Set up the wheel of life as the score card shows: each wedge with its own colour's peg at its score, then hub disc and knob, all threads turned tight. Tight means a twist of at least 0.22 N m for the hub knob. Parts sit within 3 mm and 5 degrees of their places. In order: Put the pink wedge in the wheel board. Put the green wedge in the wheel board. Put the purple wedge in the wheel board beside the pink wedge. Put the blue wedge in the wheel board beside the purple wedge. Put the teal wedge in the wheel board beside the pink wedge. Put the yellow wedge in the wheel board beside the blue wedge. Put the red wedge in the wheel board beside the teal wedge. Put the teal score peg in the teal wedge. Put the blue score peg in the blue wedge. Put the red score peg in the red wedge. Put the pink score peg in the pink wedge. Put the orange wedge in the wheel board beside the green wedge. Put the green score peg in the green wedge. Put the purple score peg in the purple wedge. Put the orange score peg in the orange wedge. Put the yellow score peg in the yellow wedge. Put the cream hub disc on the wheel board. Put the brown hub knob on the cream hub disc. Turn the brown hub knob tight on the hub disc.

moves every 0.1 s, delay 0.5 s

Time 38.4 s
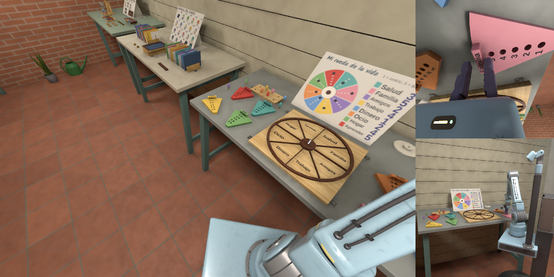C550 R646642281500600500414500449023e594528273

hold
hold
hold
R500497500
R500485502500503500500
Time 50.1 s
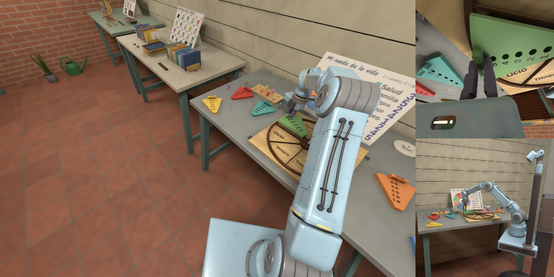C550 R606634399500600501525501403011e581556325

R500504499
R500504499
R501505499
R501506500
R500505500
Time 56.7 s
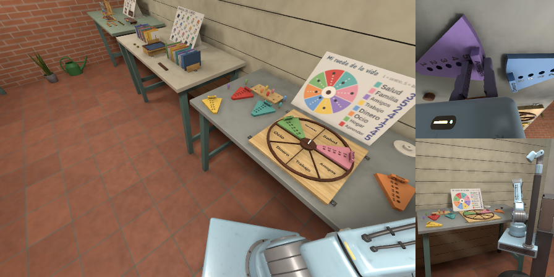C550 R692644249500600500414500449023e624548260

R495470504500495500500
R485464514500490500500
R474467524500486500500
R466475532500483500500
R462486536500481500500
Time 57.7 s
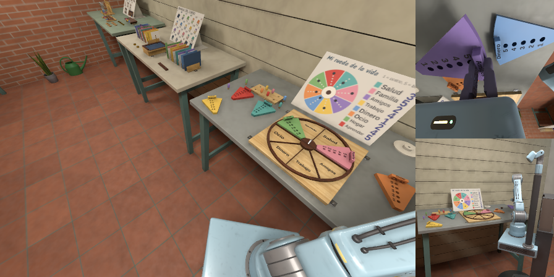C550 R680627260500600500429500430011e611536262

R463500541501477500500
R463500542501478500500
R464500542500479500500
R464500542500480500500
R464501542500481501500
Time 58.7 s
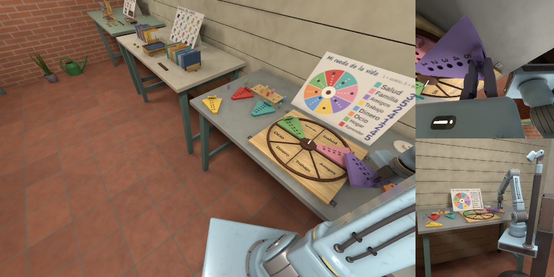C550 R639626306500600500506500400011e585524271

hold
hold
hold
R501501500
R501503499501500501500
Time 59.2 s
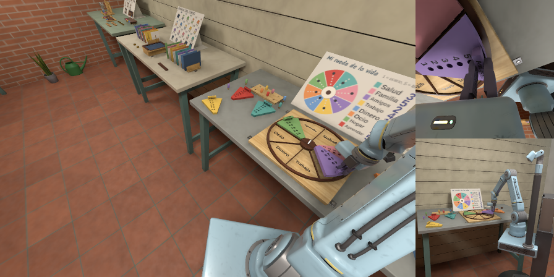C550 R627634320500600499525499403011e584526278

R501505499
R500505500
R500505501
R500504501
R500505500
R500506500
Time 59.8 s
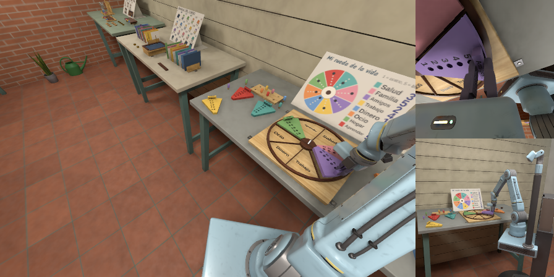C550 R627635319500600500525500403011e586526279

R500505500
R500503500
R500502500
hold
hold
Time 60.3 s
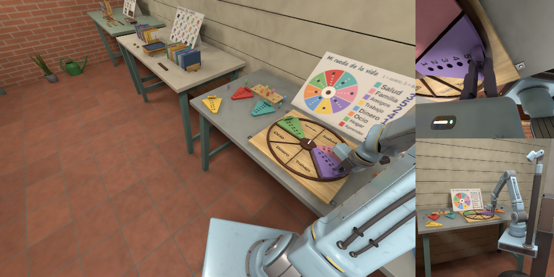C550 R627638320499600501525501403011e587527280

R500500500500500500512
hold
hold
hold
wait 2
R500498500
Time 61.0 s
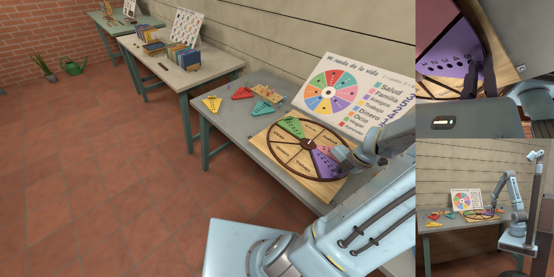C550 R627640320500600501525501403011e588528281

R500485500
R502472497500501500500
R508468487500505500500
R517474477500509500500
R525485467500514500500
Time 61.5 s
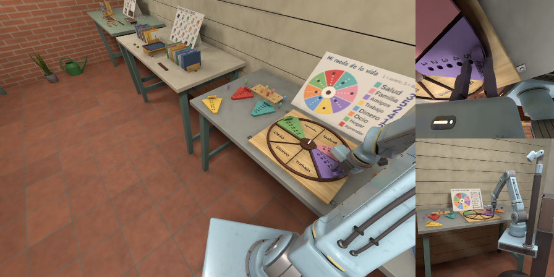C550 R627639320500600501525501403023e588528281

R529495460500518500500
R531500457500520500500
R531500457499522500500
R532500457499524500500
R531500458500524500500
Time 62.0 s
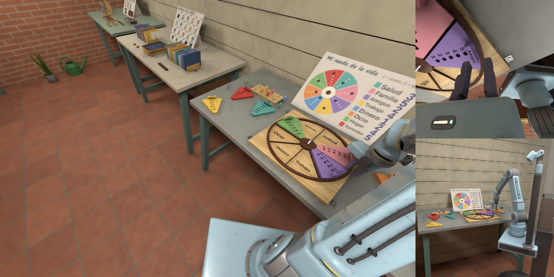C550 R632626312500600501516501401023e583524274

R531500457500524500500
R531501457500524500500
R531502457499523500500
R530504458499521500500
R528509461500519500500
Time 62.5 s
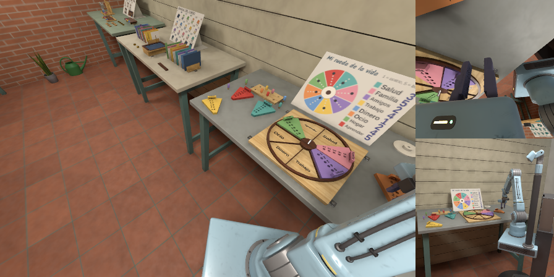C550 R649626289500600501475500403023e588524267

R525514465500516500500
R518519476500512500500
R510520487500508499500
R504513495499504499500
hold
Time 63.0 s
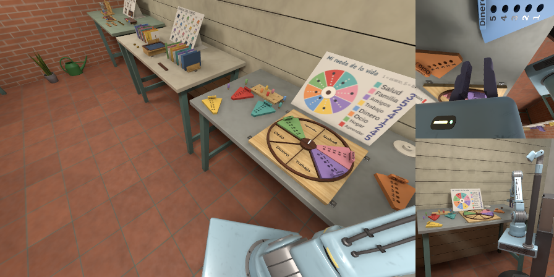C550 R665627265500600500437500423023e598528263

hold
R500500500
R500502500
R499507500
R499513500
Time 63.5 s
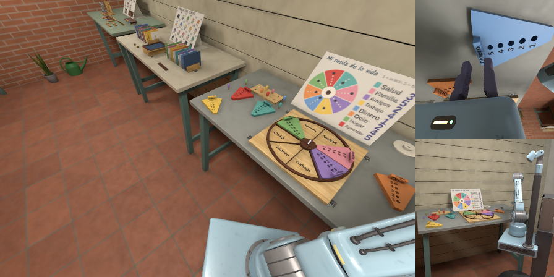C550 R672635256500600500424500435023e608534261

R500516500
R500515500
R500512500
R501509501
hold
hold
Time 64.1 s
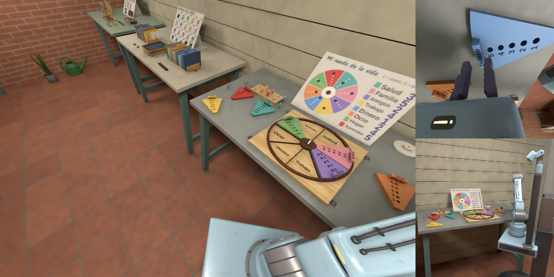C550 R672638256500600500425500434023e609535261

R500500500
hold
R500500500500500500477
hold
R500500500
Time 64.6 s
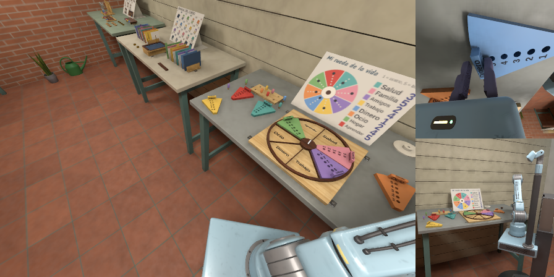C550 R672644256500600500425500434023e612537261

hold
hold
hold
R500498500500501500500
R499484501500505500500
R497469504500511500500
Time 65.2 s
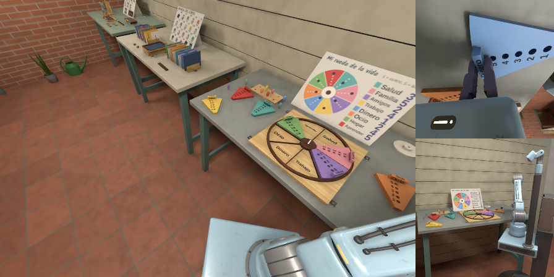C550 R672644256500600500425500434012e612537261

R488464513500521500500
R479468523500530500500
R473477529500535501500
R471486529500536501500
R471493528499536501500
R470496527499537500500e474493518
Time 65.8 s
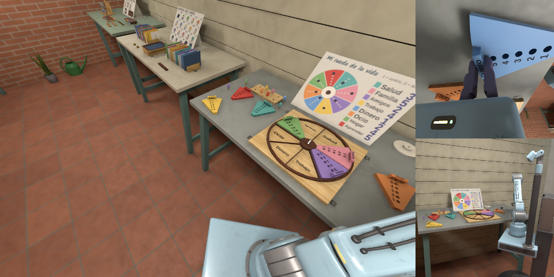C550 R672637257500600500419500441011e608534262

R471499525500536500500e476494516
R470500524500536501500
R469500524500536501500
R468500524500537500500
R467500524500537500500
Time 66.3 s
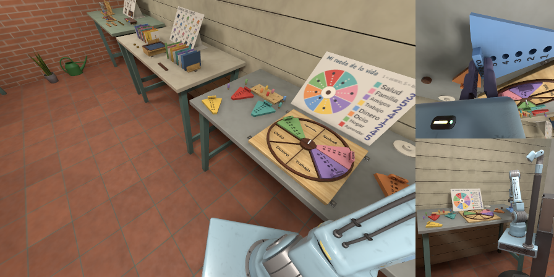C550 R658626271500600500400500500011e592527270

R467500525500536501500
R467500526500536501500
R466500527500536501500
R465499528500536501500
R464499530500537501500
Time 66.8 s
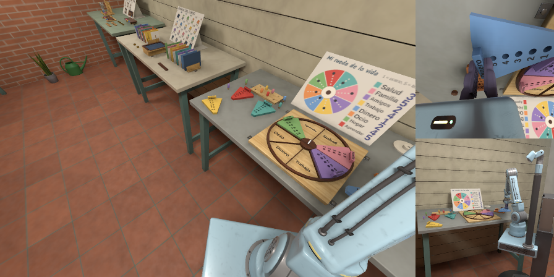C550 R641626285500600500423500564011e578523277

R465500531500535501500
R465500532500534500500e476501510
R464500535500535500500
R462500538500536501500
R463500540500536501500
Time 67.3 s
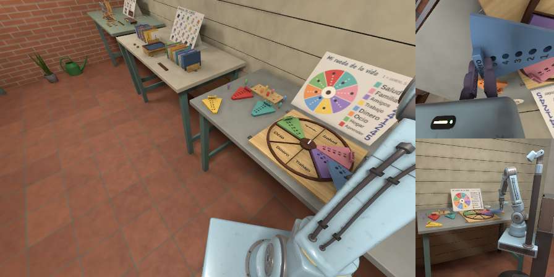C550 R623626300500600500481500598011e565521279

R463500541500535500500
R464500542501533500500
R465502543501532500500
R468505542500529500500
R471510539500525500500
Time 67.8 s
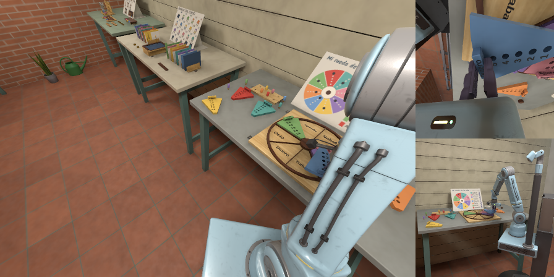C550 R603626319500600500546500589011e552521285

R480517529501519500500
R489520517501514500500
R496514508
R499505502500502500500
hold
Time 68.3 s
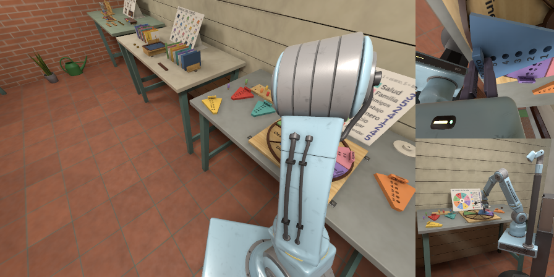C550 R584627341500600500589500546011e534528297

hold
R499501500
R499502500
R499504500
R500505500
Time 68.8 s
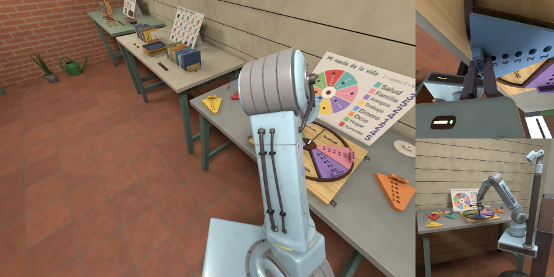C550 R578634350500600500597500525011e527536307

R501505500501500500500
R502504500
R501504500
R500506500
R500506500
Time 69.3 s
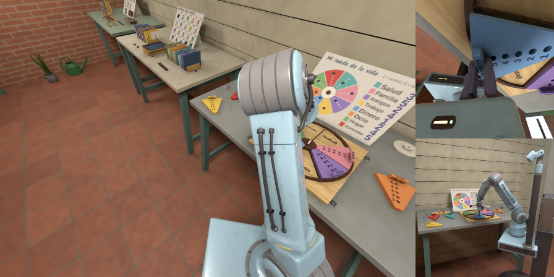C550 R578636350500600500597500525011e527536307

R500504500
hold
hold
hold
R500500500500500500512
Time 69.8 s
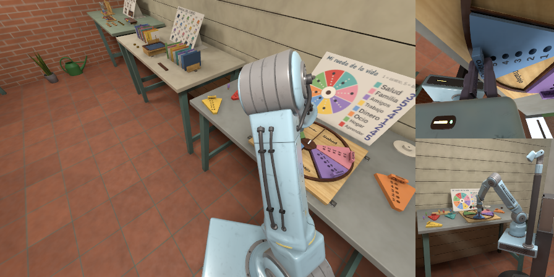C550 R578639350500600501597500525011e528537309

hold
hold
hold
R501492500
R501478500
R502470508501499501500
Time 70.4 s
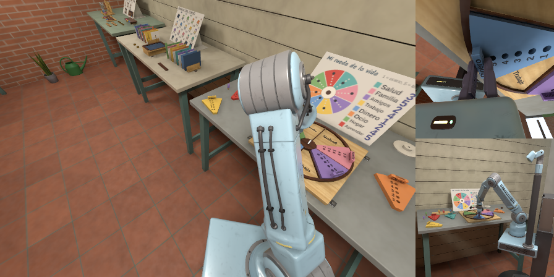C550 R578639350500600501597500525017e528538310

R503470521503498501500
R505479535506497502500
R506490546509495503500
R507498552511494503500
R507501554513493504500
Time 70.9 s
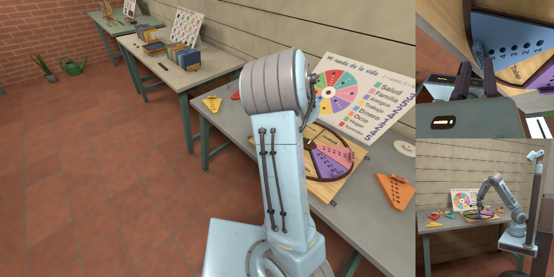C550 R578633351500600501597500526023e528536307

R507500554514492505500
R507500555514492506500
R506501555514492507500e524520524
R507501555515491507500
R507501554515491507500
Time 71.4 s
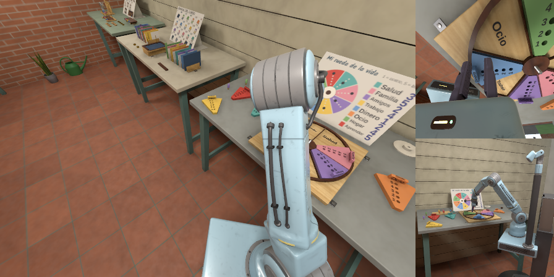C550 R581625373495599516594500533023e533537311

R508500553514492508500
R507501554513493508500
R507502553512493508500
R506505551511493507500
R507510547510495506500
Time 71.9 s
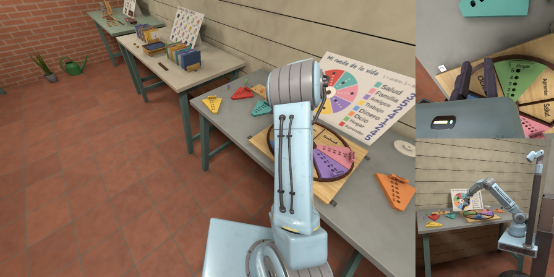C550 R585625403479590538588500548023e546547323

R505515538508496505500
R504519524506497504500
R502516513504498503500
R501509505
hold
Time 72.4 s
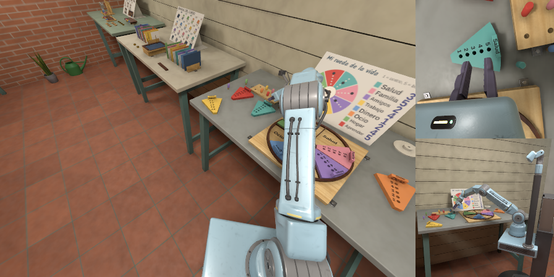C550 R589627431462577552581500559023e564565336

hold
hold
hold
R499508500
R499516500
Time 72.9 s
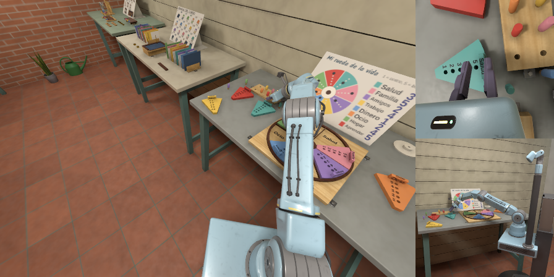C550 R591633440456571555578500562023e573581342

R499519500
R500517500
R500514499
R499511499
hold
hold
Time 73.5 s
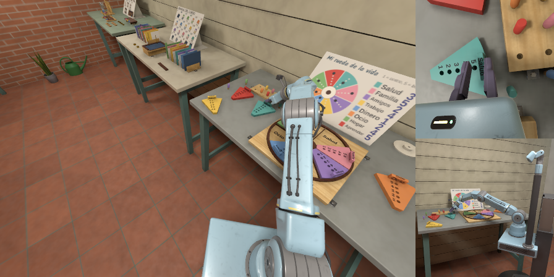C550 R590638440456571556578500562023e573582343

hold
R500500500500500500477
hold
hold
hold
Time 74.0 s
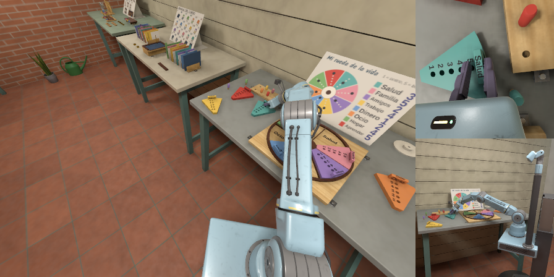C550 R590643440456571556578500562023e573584343

R501498500
R502485498500501500500
R505471495500502500500
R515465485500503500500
R526469475499504500500e502468485
R534475467500505500500e505468483
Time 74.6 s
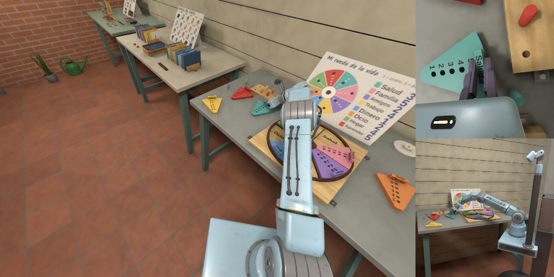C550 R590643440456571556578500562011e573584343

R535485465500506500500
R539492463499507501500
R539495462499507500500
R539498462500507500500
R539500463500507500500
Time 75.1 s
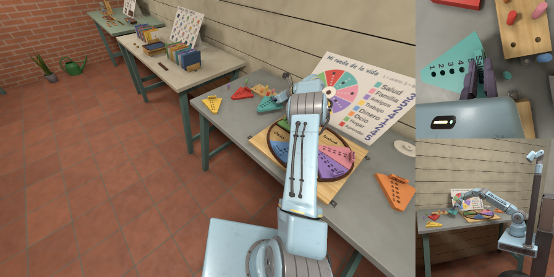C550 R597630433459571558581500558011e573573339

R540501462500507500500
R539500462500507500500
R538500462500507500500
R539500461499507500500
R538500462499507501500
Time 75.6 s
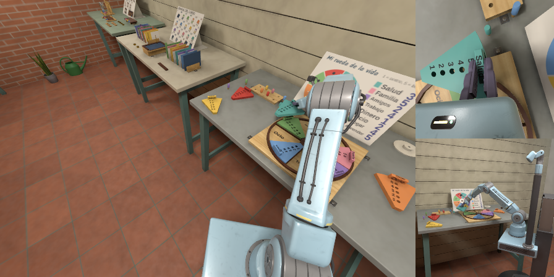C550 R617625413466571562588500548011e579559329

R539501462500507501500e518498488
R537506464500505500500
R531512469500504500500
R522518478500504500500
R512519489
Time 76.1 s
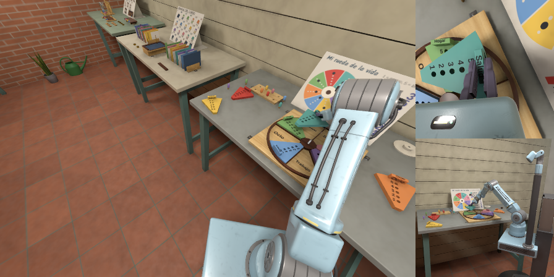C550 R638625392475571566593499536011e588553320

R505513496
hold
hold
hold
R500501500
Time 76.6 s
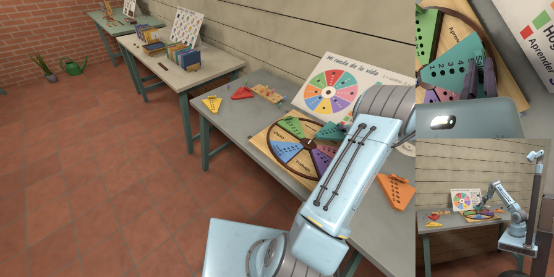C550 R655630374481570568596500526011e598554314

R500502501
R500504501
R500505500
R500505499
R499505499
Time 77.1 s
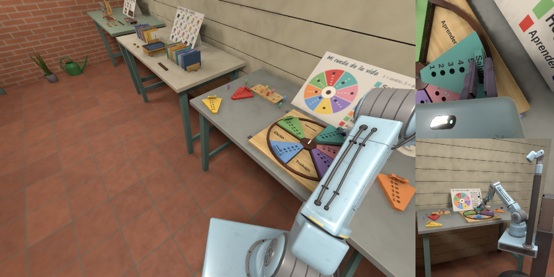C550 R657633373482571568597500526011e599556315

R499505500
R500506500
R500505500
R500504500
hold
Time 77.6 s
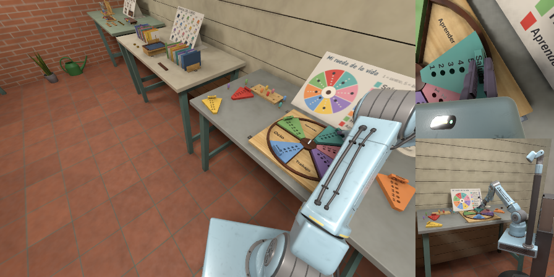C550 R657636373482571568597500526011e600557315

hold
hold
R500500500501501500540
R500500500501501500540
R500500500500500500540
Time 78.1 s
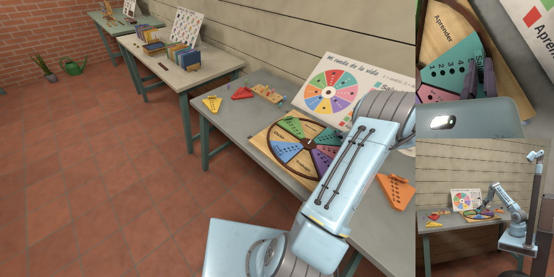C550 R657639373482571568597500526011e600558316

R500500500499500500540
R500500500500500500529
hold
hold
hold
R500497500
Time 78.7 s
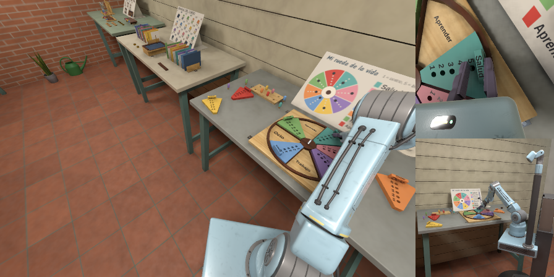C550 R657638373482570569597500525033e600558316

R501484500
R499469501
R488463506
R476466513
R464478521499501500500
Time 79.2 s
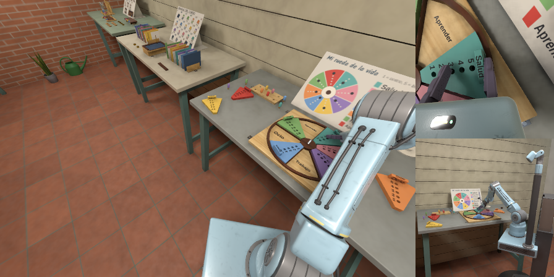C550 R657638373482570569597500525062e600558316

R457491525
R452497528500501500500
R452499527
R452500527500501500500e465494509
R452500527500502500500
